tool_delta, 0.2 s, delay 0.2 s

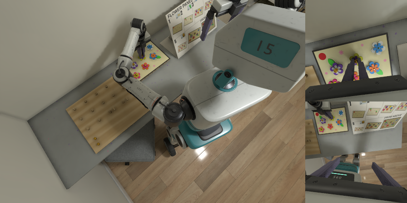R 277 557 546, 0 100 0, 90 0 43, 128. L -92 895 678, 0 100 0, 81 0 58, 14. Base. Camera 930, -2 94 35, 100 2 0

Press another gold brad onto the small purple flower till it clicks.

R500500500 L500500498500500500499
